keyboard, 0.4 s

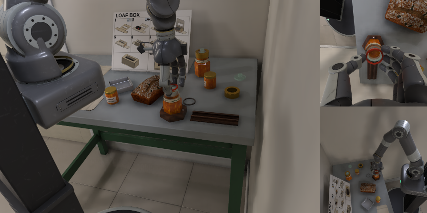R -10 438 779, 1 100 2, 32 -2 95, 46, tips 0 -33 175, 30 28 177, 0 36 178, -30 28 177. Base. Camera 568, -6 56 83, 99 11 0

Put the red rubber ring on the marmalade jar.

> f10 x15
